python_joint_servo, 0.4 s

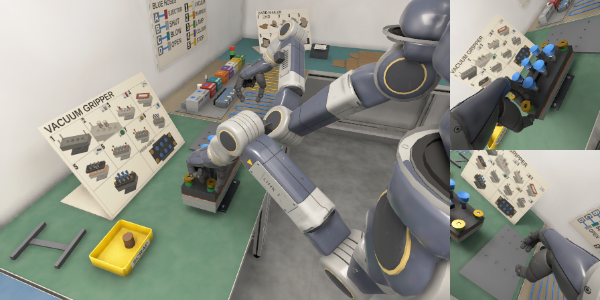R joints 14 51 47 91 -2 -112 -65, 468 -454 1003, 0 0 -100, 98 18 0, 37, tips 15 21 124, 24 73 125, 6 73 126, -10 41 66, -22 39 60. L joints -78 33 50 100 -23 -83 -8, 437 -79 935, 0 0 -100, -89 45 0, 34, tips 15 -23 124, 24 -71 125, 6 -72 125, -10 -41 62, -21 -40 56. Torso joints 615. Base. Camera 194 401 1411, 32 -75 -57, -92 -40 0
right.servo_j([0.238, 0.891, 0.821, 1.588, -0.036, -1.961, -1.131])
right.gripper.move(0.037)
right.move_thumb(0.015, 0.021, 0.124)
right.move_index(0.024, 0.073, 0.125)
right.move_middle(0.006, 0.073, 0.126)
right.move_ring(-0.010, 0.041, 0.066)
right.move_little(-0.022, 0.039, 0.060)
left.servo_j([-1.361, 0.578, 0.866, 1.750, -0.407, -1.445, -0.136])
left.gripper.move(0.034)
left.move_thumb(0.015, -0.023, 0.124)
left.move_index(0.024, -0.071, 0.125)
left.move_middle(0.006, -0.072, 0.125)
left.move_ring(-0.010, -0.041, 0.062)
left.move_little(-0.021, -0.040, 0.056)
torso.move(0.615)
base.move(0.000, 0.000, 0.000)

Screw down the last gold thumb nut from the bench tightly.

right.servo_j([0.239, 0.892, 0.822, 1.588, -0.036, -1.961, -1.132])
right.move_thumb(0.015, 0.020, 0.124)
right.move_index(0.024, 0.072, 0.125)
right.move_ring(-0.010, 0.041, 0.065)
right.move_little(-0.021, 0.039, 0.060)
left.servo_j([-1.465, 0.636, 0.881, 1.686, -0.743, -1.435, 0.291])
left.move_thumb(0.015, -0.022, 0.124)
left.move_ring(-0.010, -0.040, 0.065)
left.move_little(-0.021, -0.039, 0.059)
